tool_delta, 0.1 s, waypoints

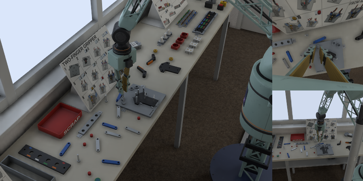R -65 1215 1446, 0 100 0, 74 0 67, 18. Base. Camera 2105, 0 65 76, 100 0 0

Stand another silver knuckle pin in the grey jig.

R485472500500500499508 B500500500
